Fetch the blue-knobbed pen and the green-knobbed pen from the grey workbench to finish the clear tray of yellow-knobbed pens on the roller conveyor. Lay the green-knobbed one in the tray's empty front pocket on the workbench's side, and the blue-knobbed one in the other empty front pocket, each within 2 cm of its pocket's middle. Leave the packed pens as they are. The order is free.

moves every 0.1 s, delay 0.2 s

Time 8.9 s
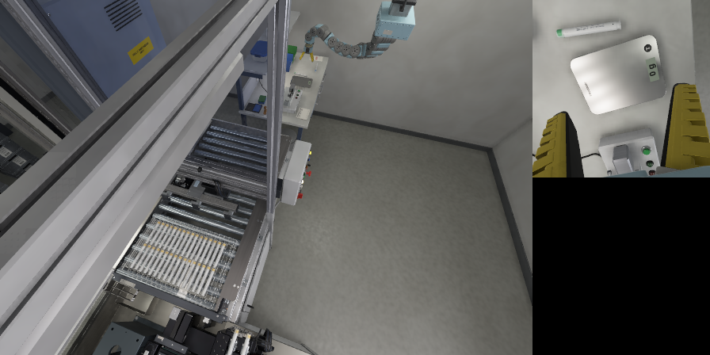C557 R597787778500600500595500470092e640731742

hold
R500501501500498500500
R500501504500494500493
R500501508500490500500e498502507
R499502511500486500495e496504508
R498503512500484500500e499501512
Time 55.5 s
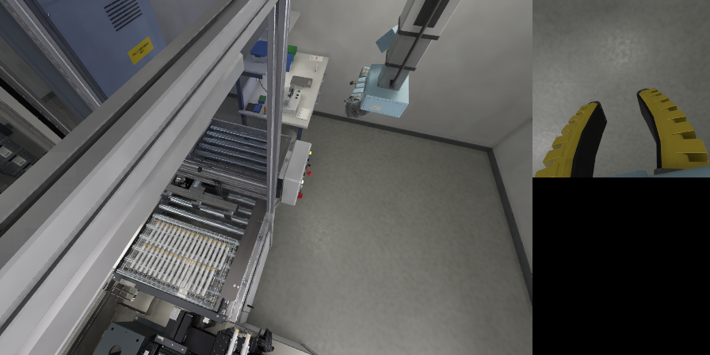C557 R711825685500600500523500597039e690760632

B523501500
B520500500
B517500500
B513501500
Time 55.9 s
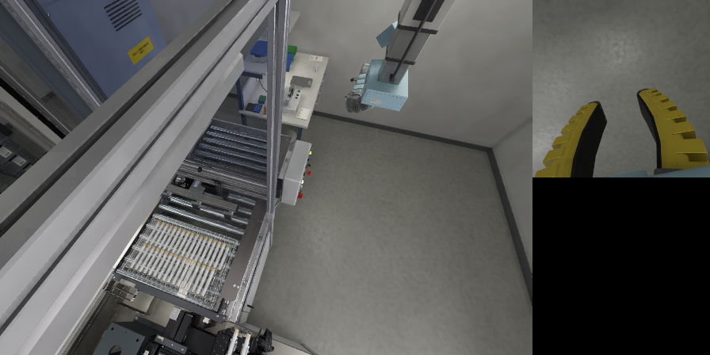C557 R714825697500600500523500597039e694760644

B510501500
B506500500
B503500500
B504500500
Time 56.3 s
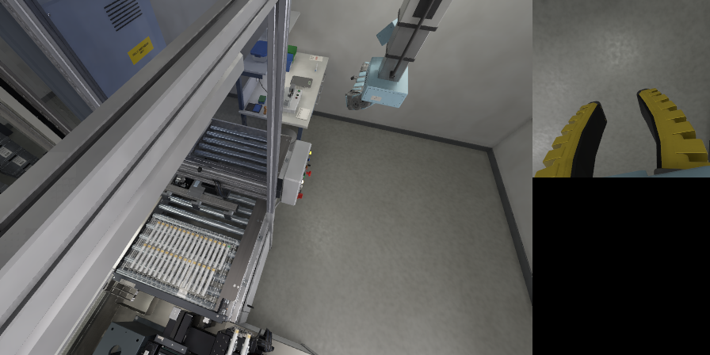C557 R716825703500600500523500597039e696760650

B509500500
B517501500
B526501500
B534501500
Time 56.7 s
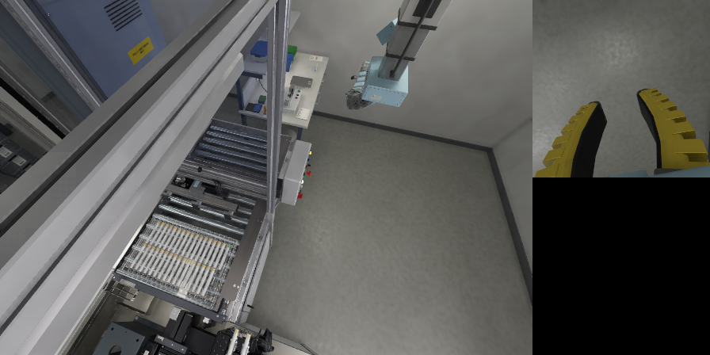C557 R717825704500600500523500597039e696760652

B541501500
B547501500
B553502500
B558502500
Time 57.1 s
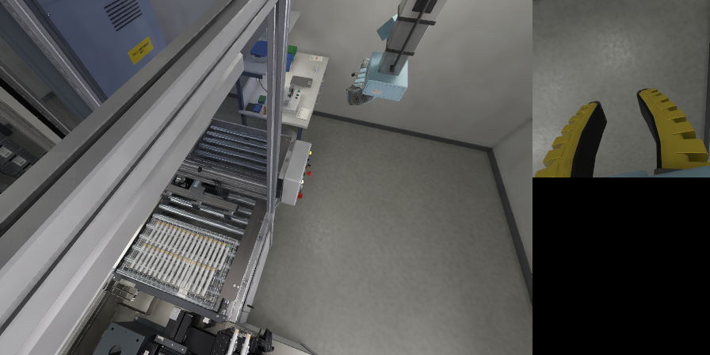C557 R722825720500600500523500597039e702760670

B562501501
B566502501
B568502500
B569502500
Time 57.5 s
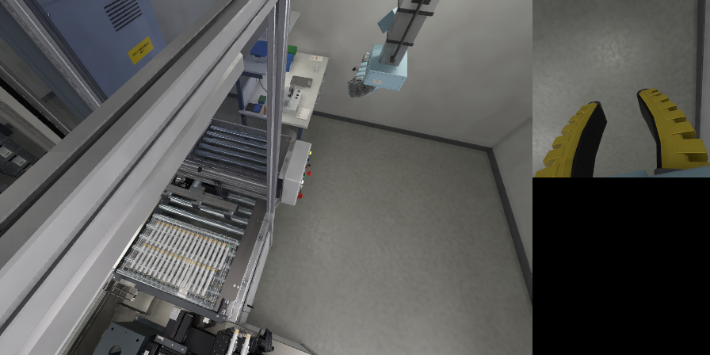C557 R729825742500600500523500597039e708760689

B569502500
B569502500
B568502500
B565502500
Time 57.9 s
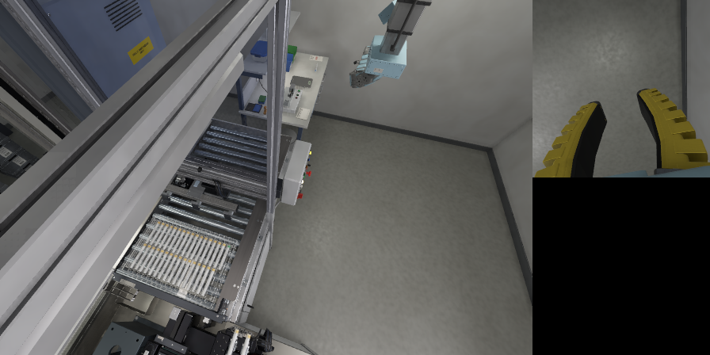C557 R737825771500600500523500597039e717760718

B561501500
B557501500
B552502500
B546502501
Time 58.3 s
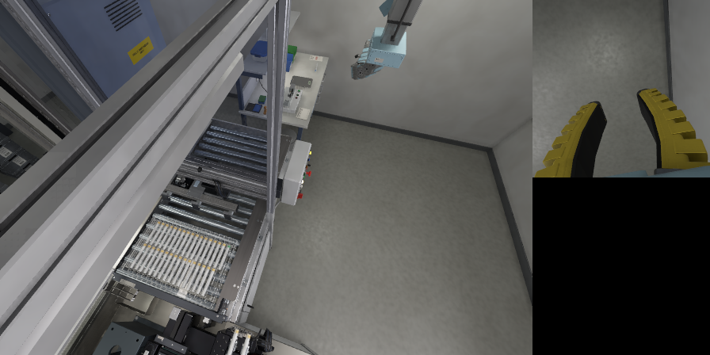C557 R746825799500600500523500597039e726760746

B539501501
B532500500
B525500500
B517501500
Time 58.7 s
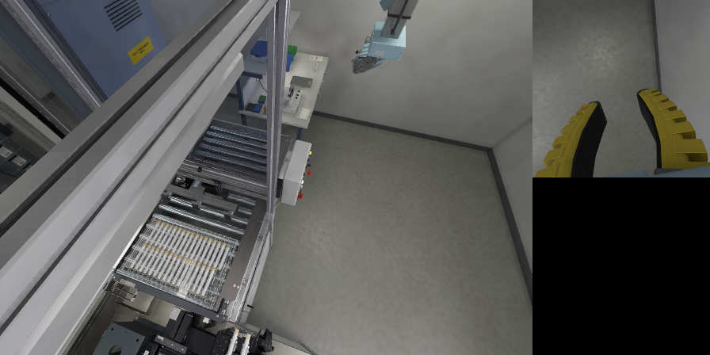C557 R753825820500600500523500597039e733760769

B508501500
hold
hold
hold
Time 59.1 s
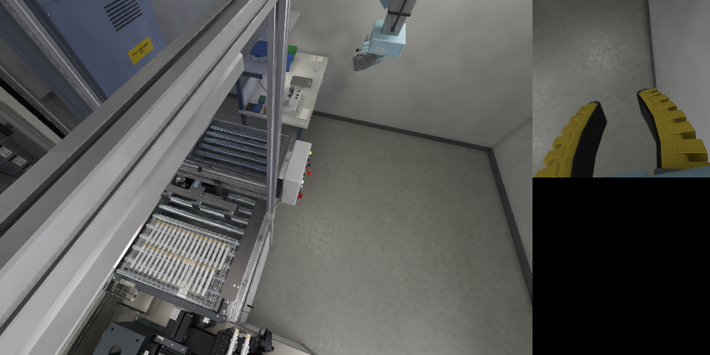C557 R755825826500600500523500597039e734760773

hold
hold
B502500500
B511500500
B525501500
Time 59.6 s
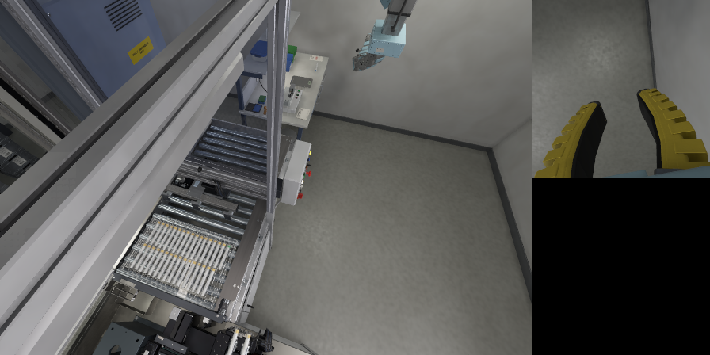C557 R755825826500600500523500597039e734760773

B535501501
B535500501
B523501500
hold
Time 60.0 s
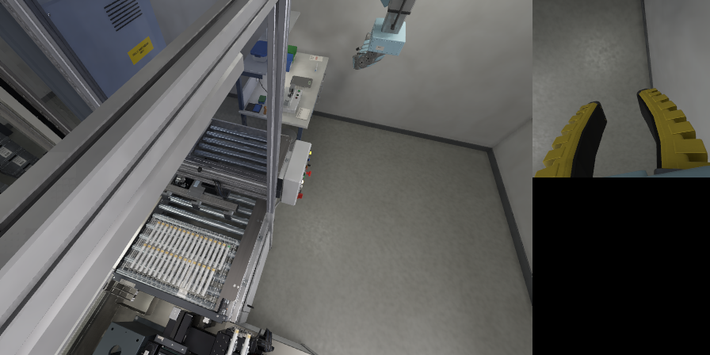C557 R757825835500600500523500597039e737760781

hold
hold
hold
hold
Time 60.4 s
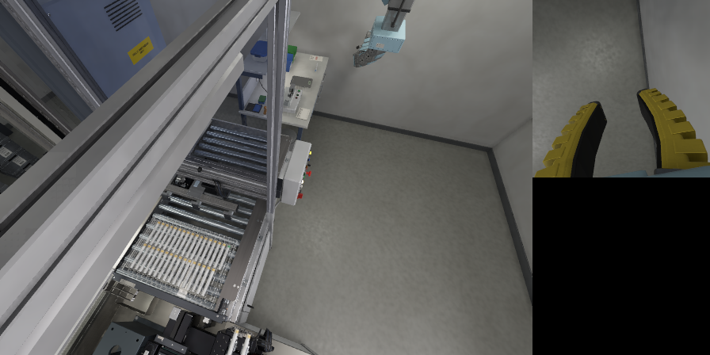C557 R759825840500600499523501597039e739760787

hold
hold
R491500503500496500500
R480500506500492500500
R468499509500488500500
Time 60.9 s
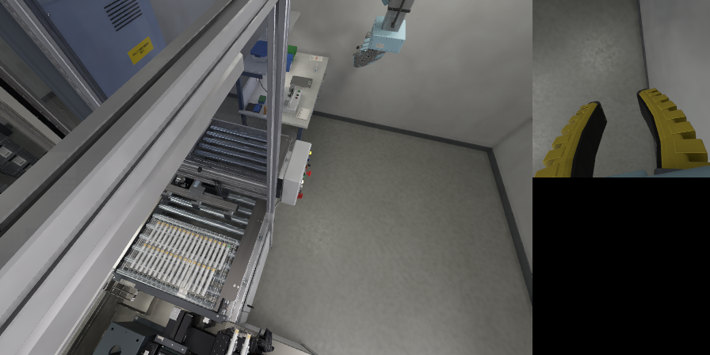C557 R759825840500600500523500597039e739760787

R460497511500485500500
R456496512500483500500e477502506
R457497511500483500500e469496508
R456497511500483501500e465491507
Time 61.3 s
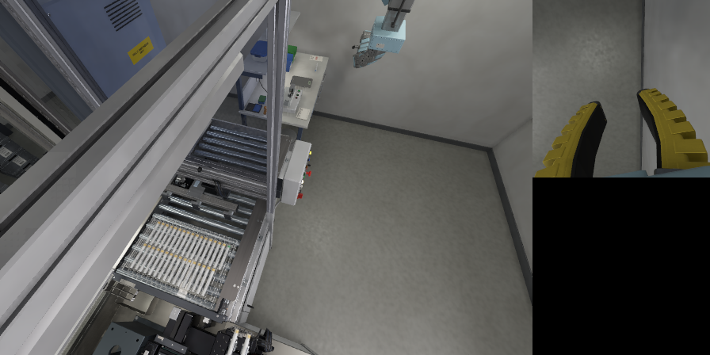C557 R746824843500600500506500600039e733762788

R457497510500483500500e460487508
R458497510500484500500e456481508
R455496511501484500500e454479511
R455497508500483500500e459482508
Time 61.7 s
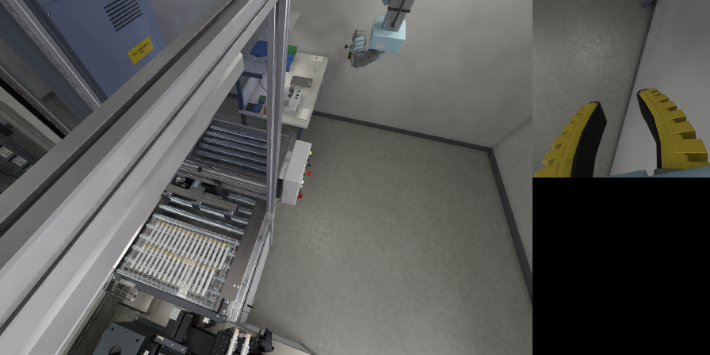C557 R727823848500600499480501598039e718759792

R455497506500483500500e462481505
R456496503500483499500e466489501
R453495500501483499500e465491497
R453497498501483500500e465489497
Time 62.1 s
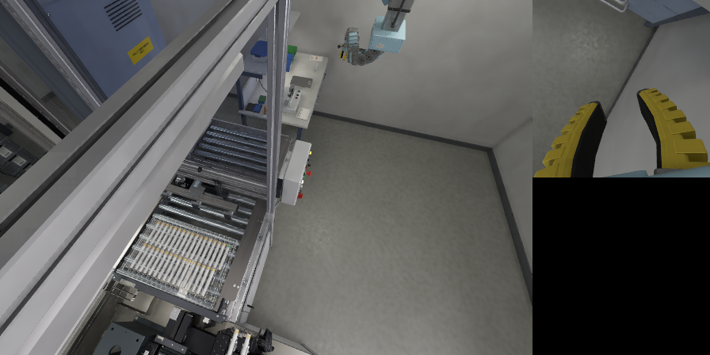C557 R708822852500600500456500590039e700750796

R451498497500483500500e467495497
R453498496500483500500e471502496
R454500494500484500500e473505495
R453500494500483500500e473505495
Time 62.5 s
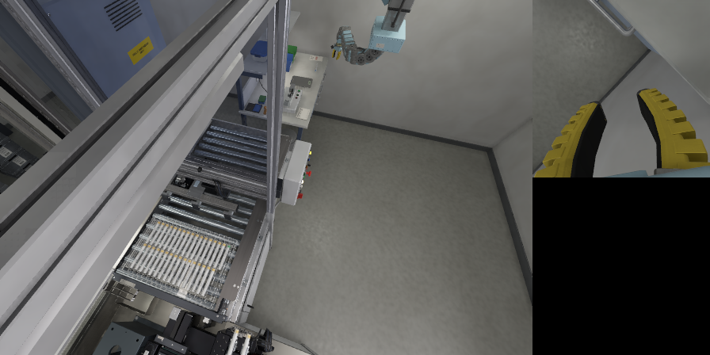C557 R684821851500600500431500573039e682747794

R452500493500483501500
R455499492500484501500e473498495
R456500489500484500500e468489492
R455499488500484500500e469492492
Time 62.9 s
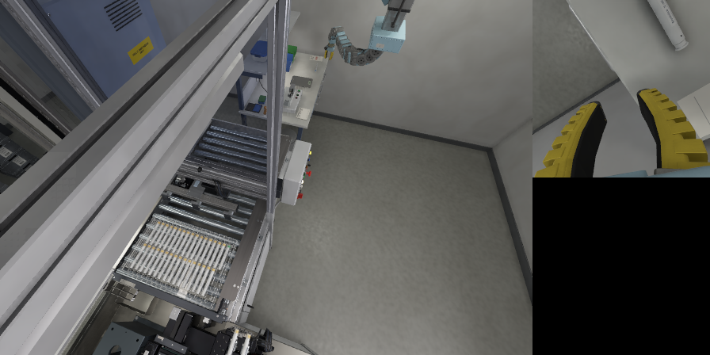C557 R666820848500600500417500555039e673749792

R455499487500484500500e473501492
R464502488500486500500e480504491
R473501491500490501500e486502494
R485499495500495501500
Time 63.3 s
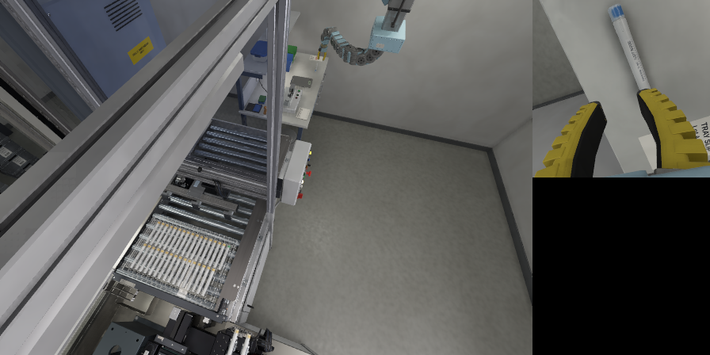C557 R646820843501600500406501533039e660747788

hold
R500500500500500500500
hold
hold
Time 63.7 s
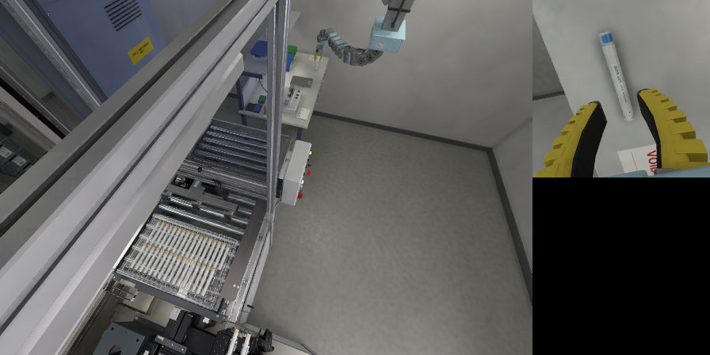C557 R639821840500600500403500524039e656748787

R500504499
R500508498
R501513497
R501517497
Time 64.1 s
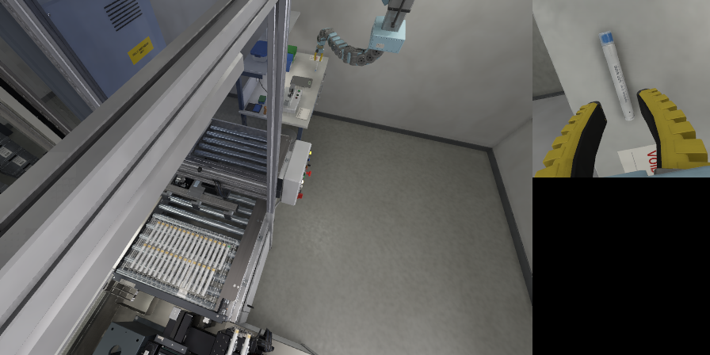C557 R639821840500600500403500524039e656748786

R501520497500499500500
R501520498
R501520500
R500520500
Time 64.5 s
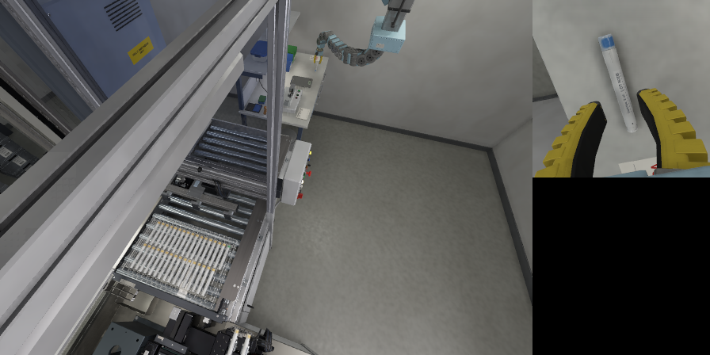C557 R639828839500600500403500524039e657753786

R499516500
R501512500
R500510500e500502501
R501509499
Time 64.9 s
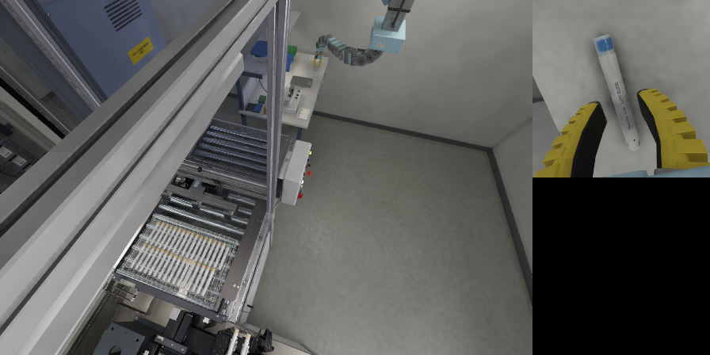C557 R639837839500600500403500523039e657757787

R500506501
R500505500
R500503500
hold
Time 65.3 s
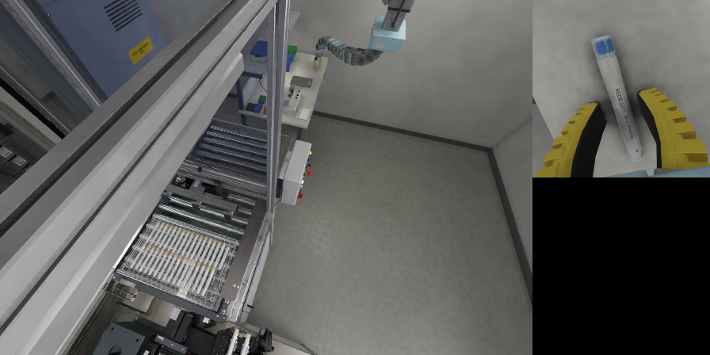C557 R639840839500600500403500523039e657758788

hold
hold
R500501501
R500502501500500500471
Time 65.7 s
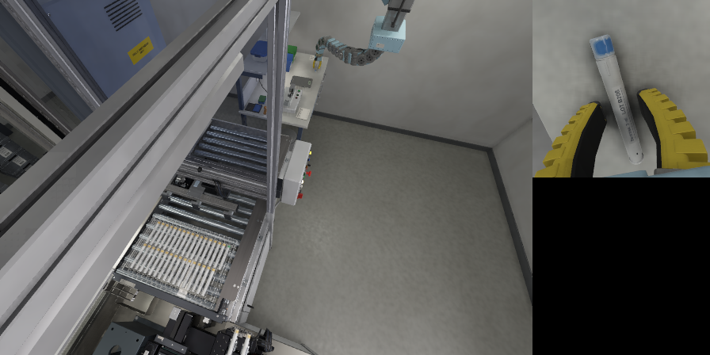C557 R639841839500600500403500523039e657758788

hold
hold
R500500500
hold
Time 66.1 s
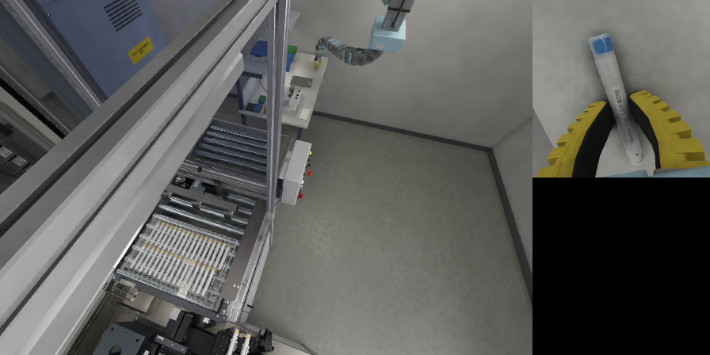C557 R639841839500600500403500524017e658759788

hold
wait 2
R501501499
hold
hold
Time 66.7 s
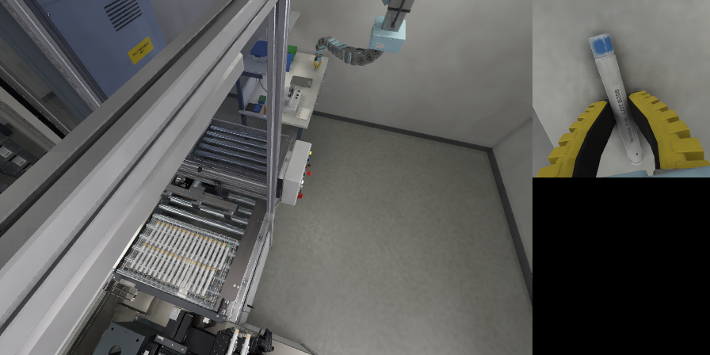C557 R639841839500600500403500523016e658759788

hold
R500499500
R500493500e500491500
R500484500e500482500
R500476501e500477499
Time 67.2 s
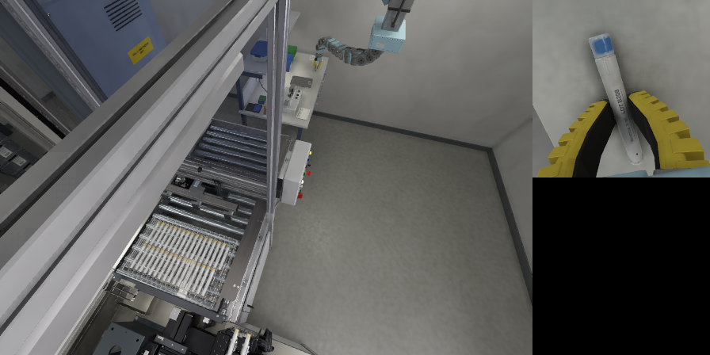C557 R639841839500600500403500523016e657757788

R500475500e500478499
R500476499e500479499
R500477500e500478500
R500478501e500477500
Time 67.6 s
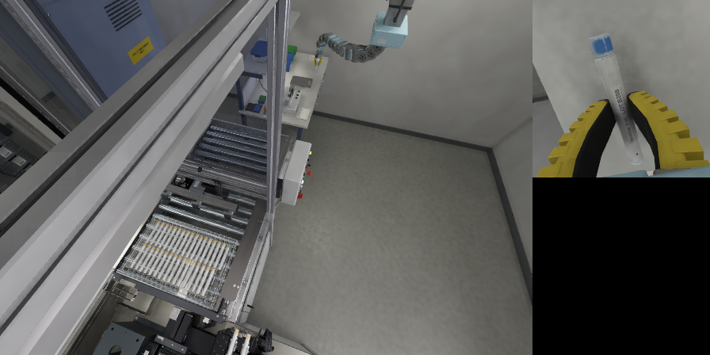C557 R639832839500600500403500524016e657750787

R500481501e500481500
R500488500e501486501
Re502493501
hold
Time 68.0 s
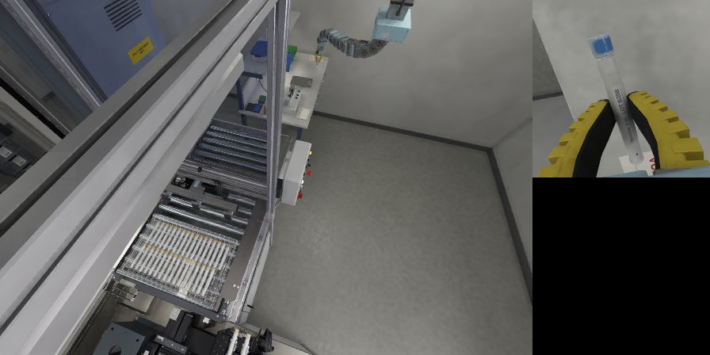C557 R639823839500600500403500523016e657741787

hold
hold
hold
R510499503500504500500
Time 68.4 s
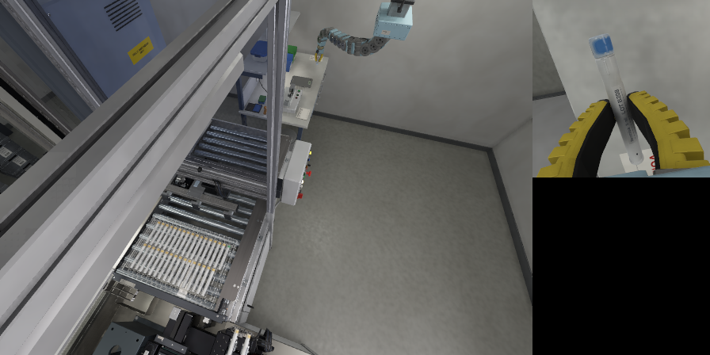C557 R639822839500600500403500524016e658739788

R521497507500508500500
R533496510500512500500e516491507
R539496511500515500500
R544495510499517500500
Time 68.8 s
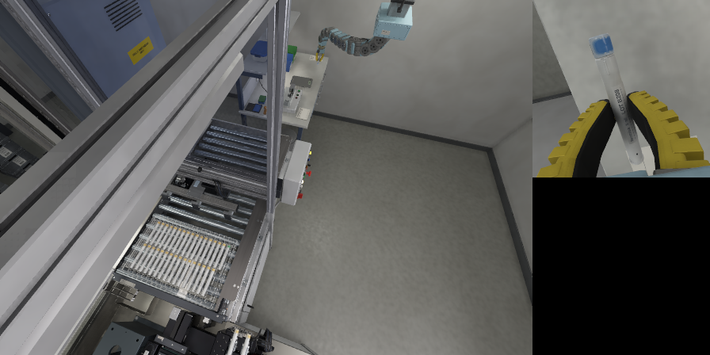C557 R644821840500600500404500529016e660739788

R545493510500517500500
R543492509500517499500
R544494506500517499500
R545495504500516500500
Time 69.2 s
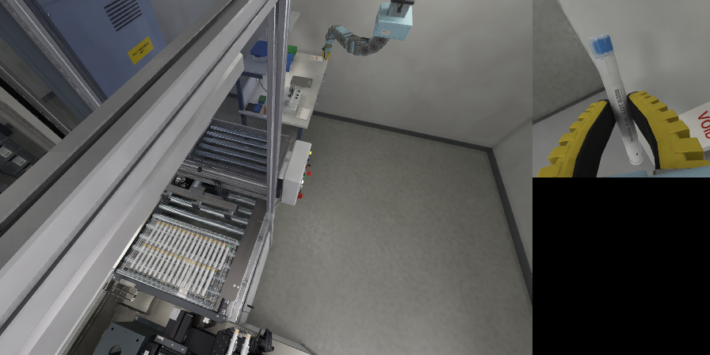C557 R665819845499600500416499554016e673733792

R545495502500516500500
R545496502500517499500
R545497502499517499500
R545496501499517499500
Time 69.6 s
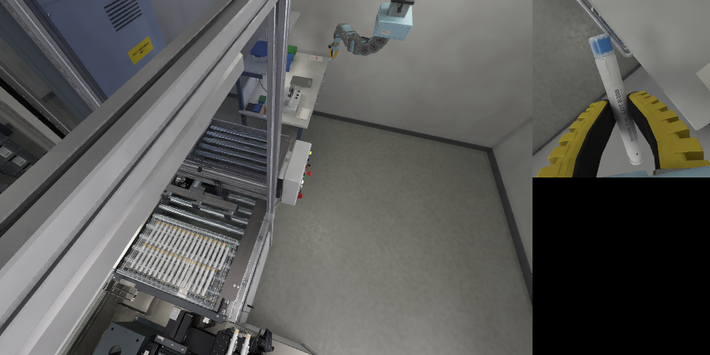C557 R682816847499600500430499572016e681731793

R542495499500517500500
R542496496500517500500
R544496494500516500500
R544496494500516499500
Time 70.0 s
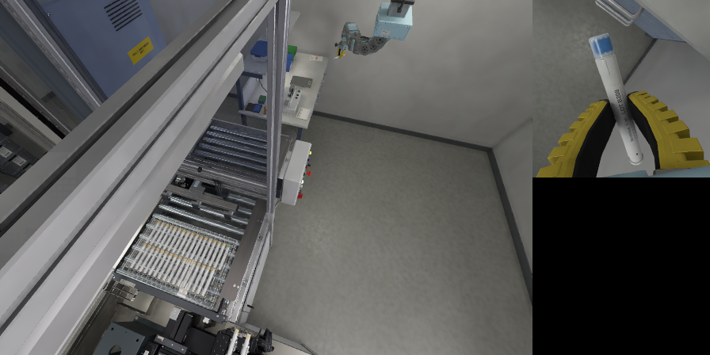C557 R701815847500600500451500587016e693729795

R543497493500517499500
R543497492500517500500
R543497491500517500500
R540497491499516500500
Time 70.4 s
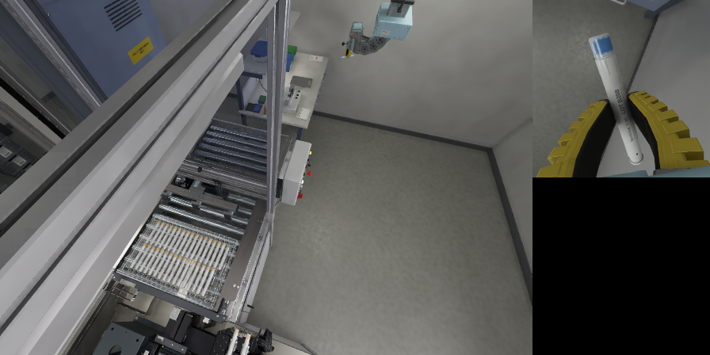C557 R720813845500600500475500597016e704728794

R537497491499514500500
R533497492500513499500
R528498492500511499500
R526498493500510500500e525470507
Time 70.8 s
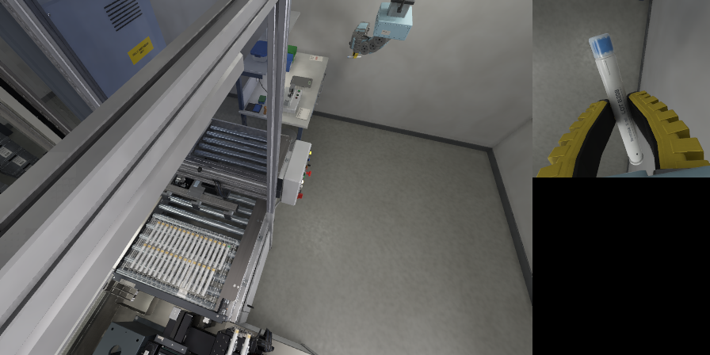C557 R738812840499600499499501600016e716727793

R526497493500510500500e528466510
R524496493500509501500e529473506
R523497492500508500500e523485501
R513498496
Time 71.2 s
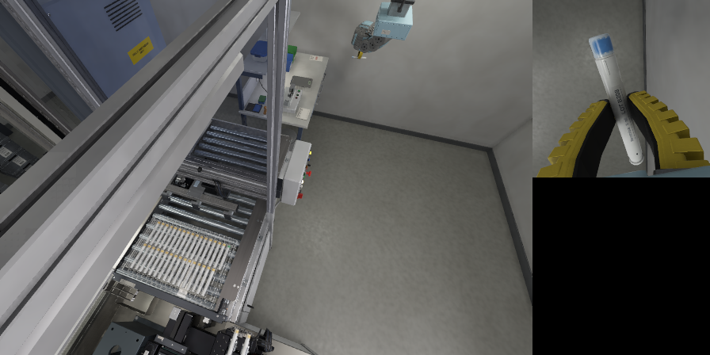C557 R750812838500600500515500599016e724720794

hold
hold
hold
hold
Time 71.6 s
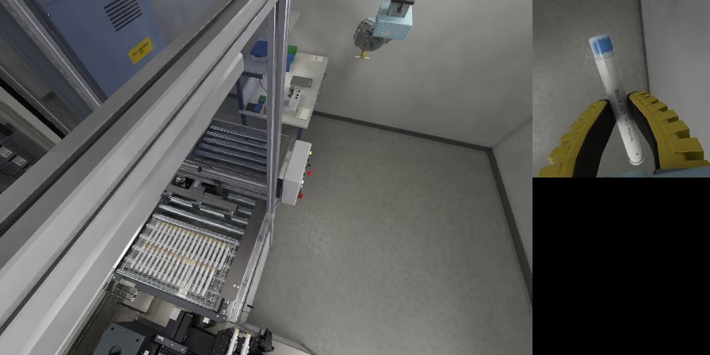C557 R756811836500600500522500598016e730716794

B497500500
B494499500
B491499500
B488500500
B484500500
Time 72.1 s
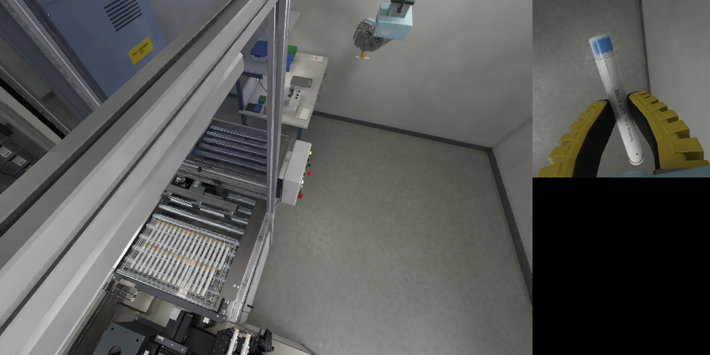C557 R755811834500600500522500598016e730716793

B481500500
B478499500
B474499500
B471500500
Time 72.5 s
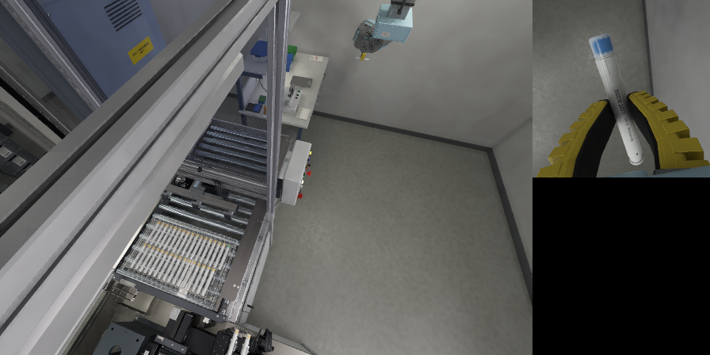C557 R753811827500600500522500598016e727716784

B468499500
B465499500
B462499500
B459499501
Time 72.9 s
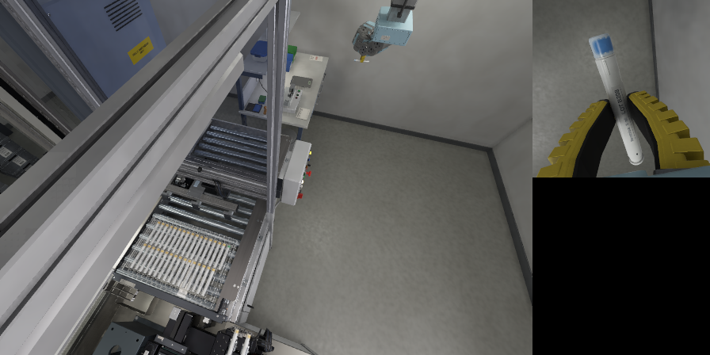C557 R750811816500600500522500598016e724716775

B456499501
B453499500
B451499500
B448498500
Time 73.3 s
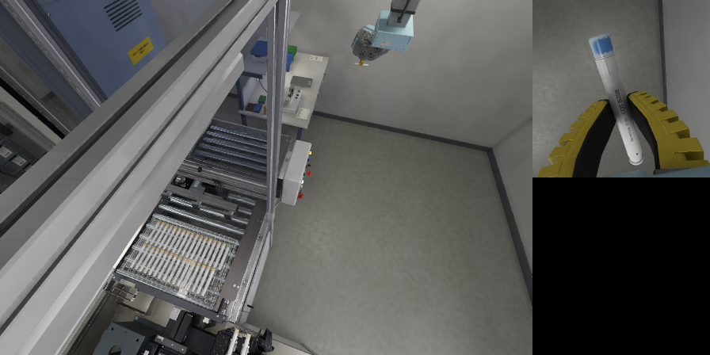C557 R743811797500600500521500598016e717716752

B446498500
B443499500
B441499500
B439499500
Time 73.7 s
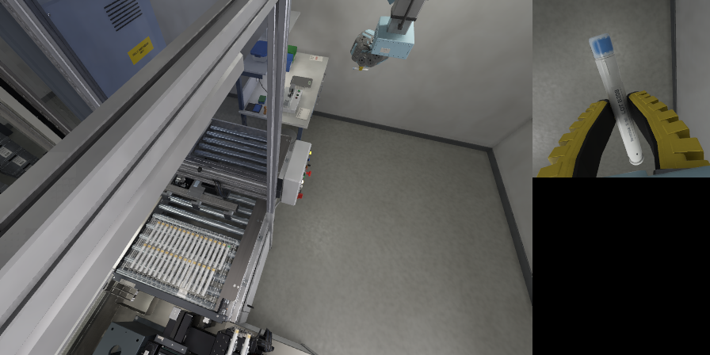C557 R737811777500600500521500598016e712716736

B438499500
B435498501
B433498501
B432499500
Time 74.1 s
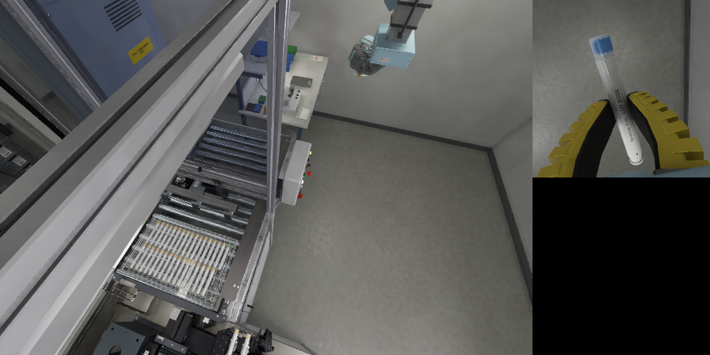C557 R729811752500600500521500598016e703716710

B431499500
B429498500
B428498500
B427498500
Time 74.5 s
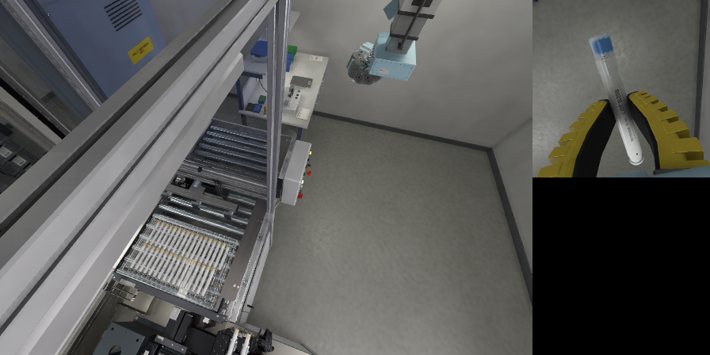C557 R720811724500600500521500598016e694716682

B426498501
B426499501
B425499500
B425498500
